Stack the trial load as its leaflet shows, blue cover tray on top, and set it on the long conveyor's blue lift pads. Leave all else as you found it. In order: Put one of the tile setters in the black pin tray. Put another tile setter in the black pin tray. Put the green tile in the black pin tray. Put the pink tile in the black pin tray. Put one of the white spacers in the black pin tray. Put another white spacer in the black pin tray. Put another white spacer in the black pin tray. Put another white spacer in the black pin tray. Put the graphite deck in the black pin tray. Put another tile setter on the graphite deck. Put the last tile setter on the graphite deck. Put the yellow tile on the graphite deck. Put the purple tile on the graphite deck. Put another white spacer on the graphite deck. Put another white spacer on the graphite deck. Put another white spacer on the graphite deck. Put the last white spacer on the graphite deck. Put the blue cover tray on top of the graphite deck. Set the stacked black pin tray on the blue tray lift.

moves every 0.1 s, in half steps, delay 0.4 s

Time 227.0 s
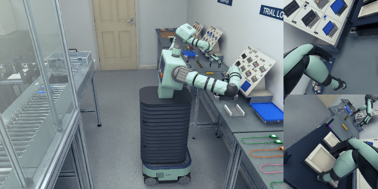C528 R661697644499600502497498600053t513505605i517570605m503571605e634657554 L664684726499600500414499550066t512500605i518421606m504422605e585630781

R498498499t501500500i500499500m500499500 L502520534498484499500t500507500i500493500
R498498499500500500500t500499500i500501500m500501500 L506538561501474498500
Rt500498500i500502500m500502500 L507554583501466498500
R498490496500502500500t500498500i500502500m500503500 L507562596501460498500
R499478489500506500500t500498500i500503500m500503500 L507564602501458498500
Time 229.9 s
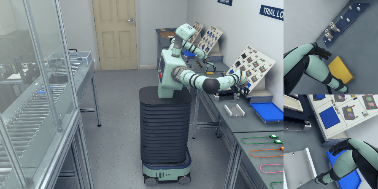C528 R668684581500600500583500555066t513500605i518578605m503578605e592633522 L668712767501600500400501494080t512507604i518414605m504415605e580635783

hold
L497498500
hold
hold
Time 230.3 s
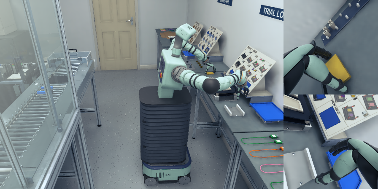C528 R668684581500600500583500555066t513500605i518578605m503578605e592633522 L669716767501600500400501493080t512507604i518414605m504415605e581637783

Lt500497500i500501500m500503500
Lt500495500i500503500m500505500
Lt500495500
Lt500495500i500504500m500505500
Lt500495500i500504500m500505500
Lt500495500i500504500m500505500
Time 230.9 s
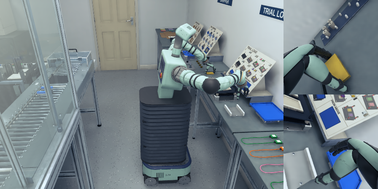C528 R668684581500600500583500555066t513500605i518578605m503578605e592633522 L668716767501600500400501493077t513505605i518415606m504416605e581638783

Lt500501500i500503500m499500500
Lt500495501i500501500m500501500
Lt500488501i500504501m500503500
Lt501481500i500508501m500505500
L498496496t500481500i500510501m500506500
L498488487t500483500m500507500
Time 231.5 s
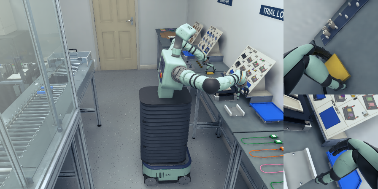C528 R668684581500600500583500555066t513500605i518578605m503578605e592633522 L668716767501600500400501493068t513502604i518421606m504421605e581638783

L495478475
L495466445501502498500
L493456414e512490495
L491452394500502500500
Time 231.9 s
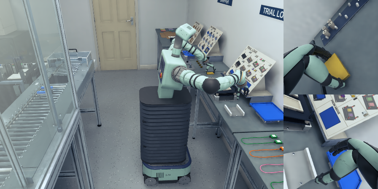C528 R668684581500600500583500555066t513500605i518578605m503578605e592633522 L668716767501600500400501493065t513498605i518421606m504420605e582638783

L491452386
L490452383499502502500
L489454382
L489456379500502500500
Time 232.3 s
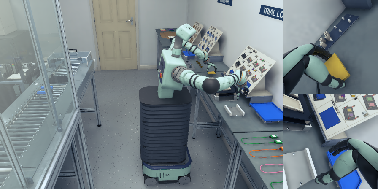C528 R668684581500600500583500555066t513500605i518578605m503578605e592633522 L667709752502600500400502494065t513498605i518421606m504420605e582636783

L489458379e585508463
L489466379500502500500
L490474377
L490478377499502502500
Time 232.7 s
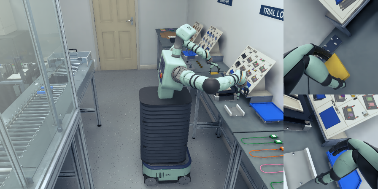C528 R668684581500600500583500555066t513500605i518578605m503578605e592633522 L666699726502600500400502495065t513498605i518421606m504420605e591637781

L490478375
L488480376498502499500
L487484380500504500500
L489494400
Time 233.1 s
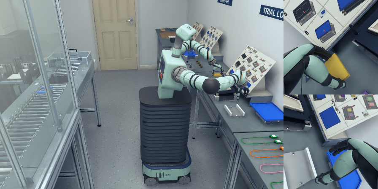C528 R668684581500600500583500555066t513500605i518578605m503578605e592633522 L664693699502600500400502496065t513498605i518421606m504420605e611639770

L491508426
L494516458
L496516486
L497508500
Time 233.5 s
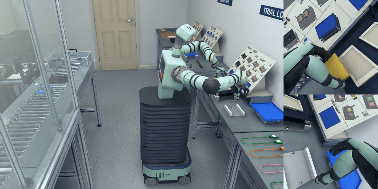C528 R668684581500600500583500555066t513500605i518578605m503578605e592633522 L662689672501600501400501498065t513498605i518421606m504420605e631638749

hold
L497498503498500499500
hold
hold
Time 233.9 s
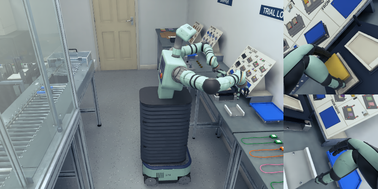C528 R668684581500600500583500555066t513500605i518578605m503578605e592633522 L661693664501600500400501498065t513498605i518421606m504420605e636639738

hold
hold
hold
L497496503
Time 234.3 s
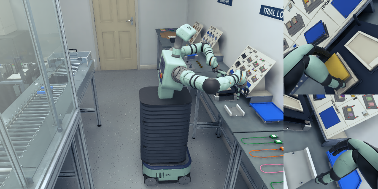C528 R668684581500600500583500555066t513500605i518578605m503578605e592633521 L661693664502600500400502498065t513498605i518421606m504420605e636640738

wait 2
L497498503
L497500503
L496502502
L496504502
hold
L499500502
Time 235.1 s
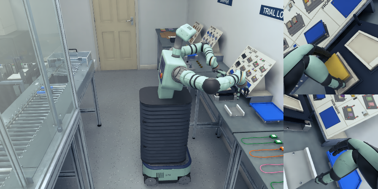C528 R668684581500600500583500555066t513500605i518578605m503578605e592633521 L661693664502600500400502498065t513498605i518421606m504420605e636640738

hold
L497498503
hold
hold
